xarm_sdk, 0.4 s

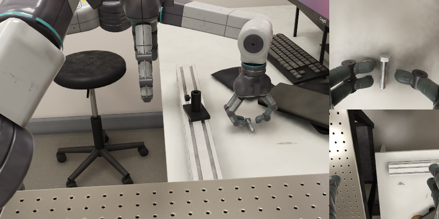R 573 -158 331, 0 0 -100, 0 100 0, 126, tips 0 -75 146, 12 74 147, -12 74 147. L 825 183 11, 0 0 -100, 100 8 0, 26, tips 0 23 129, 12 -21 130, -12 -21 130. Camera 588 -795 615, 1 87 -49, 100 -4 -4
right.set_servo_cartesian([572.7, -158.1, 331.0, -179.9, -0.1, 180.0])
right.set_gripper_position(850)
right.move_thumb(0.0, -74.9, 145.6)
right.move_index(11.5, 73.6, 146.7)
right.move_middle(-11.5, 73.6, 146.7)
left.set_servo_cartesian([824.7, 182.9, 10.5, 180.0, -0.1, 94.7])
left.set_gripper_position(178)
left.move_thumb(0.0, 22.5, 128.9)
left.move_index(11.5, -20.6, 130.0)
left.move_middle(-11.5, -21.4, 130.3)

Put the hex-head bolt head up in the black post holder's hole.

right.set_servo_cartesian([572.6, -158.3, 331.2, -179.9, -0.1, 180.0])
left.set_servo_cartesian([824.2, 183.2, -0.3, 180.0, -0.2, 94.5])
left.set_gripper_position(124)
left.move_thumb(0.0, 19.0, 128.4)
left.move_index(11.5, -17.7, 129.4)
left.move_middle(-11.5, -18.1, 129.7)
